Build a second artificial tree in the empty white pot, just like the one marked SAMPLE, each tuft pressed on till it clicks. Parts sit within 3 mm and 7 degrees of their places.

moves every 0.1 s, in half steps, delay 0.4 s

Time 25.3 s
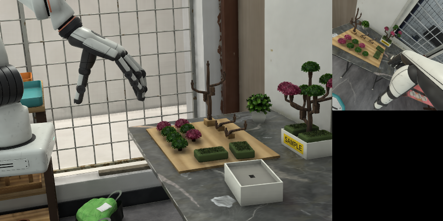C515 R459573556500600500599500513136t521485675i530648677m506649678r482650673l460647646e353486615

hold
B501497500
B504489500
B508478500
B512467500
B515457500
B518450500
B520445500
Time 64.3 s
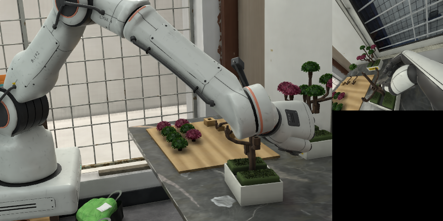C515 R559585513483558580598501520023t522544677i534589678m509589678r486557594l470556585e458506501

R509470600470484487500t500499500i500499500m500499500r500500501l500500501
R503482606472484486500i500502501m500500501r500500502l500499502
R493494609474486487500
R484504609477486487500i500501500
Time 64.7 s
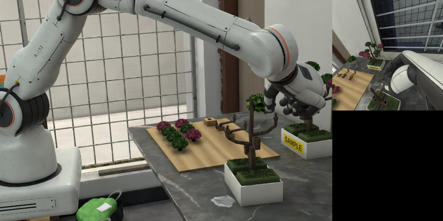C515 R566576529479577561595501532018t522548676i534587678m509588677r486557593l470556584e456501513

R478512605477486487500
R476518606478486489500
R475522609478486489500
R475526605478486489500
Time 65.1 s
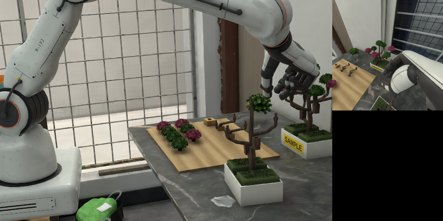C515 R567574551480589541590500543020t522546676i534587678m509587678r486557594l469555585e451496525

R475530605477484487500
R477530601476484486500
R479534600476484486500
R483538598475484484500
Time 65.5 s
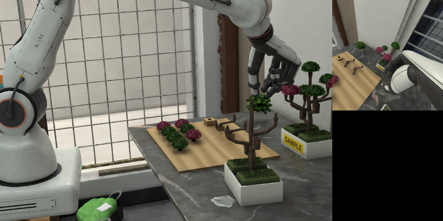C515 R562579574484596522585502553020t522546676i534587678m509587678r486557594l469555585e447493534

R485544599475482484500
R484546597477482483500
R485554590477484483500
R484560579480486484500
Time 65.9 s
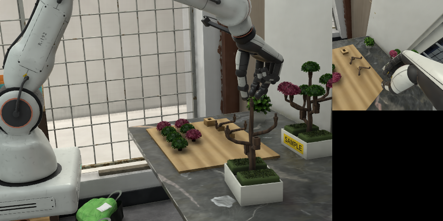C515 R559587595491600502578506562020t522546676i534587678m509587678r486557594l469555585e446493544

R489568563485488485500
R493570542492492489500
R495560521497496495500
R497544504
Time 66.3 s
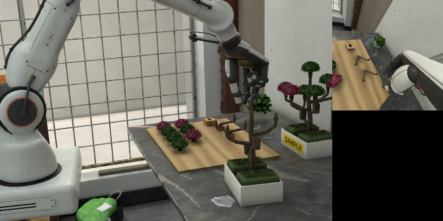C515 R557599615504598483571510570020t522546676i534587678m509587678r486557594l469555585e449498555

R500522496
hold
hold
hold
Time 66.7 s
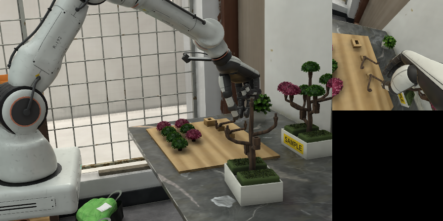C515 R556612623511597476567511573020t522546676i534587678m509587678r486557594l469555585e452502561

R498498496
hold
R498506496499500498500
R498520496
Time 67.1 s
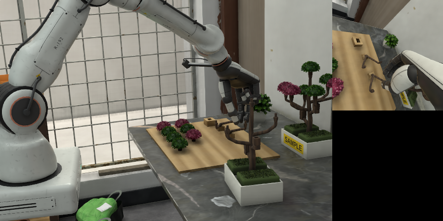C515 R556614623511597477567510573020t522546676i534587678m509587678r486557594l469555585e452502561

R496530497
R498528496
R498522496500500500500
R499512498
R499506498
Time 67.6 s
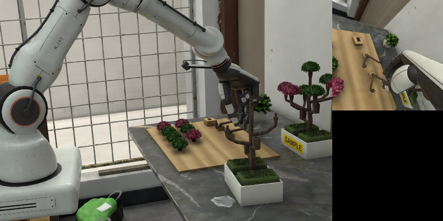C515 R556617623511597477568510573020t522546676i534587678m509587678r486557594l469555585e453503561

R499502498
hold
hold
R497498499t500504500i500495500m500495500
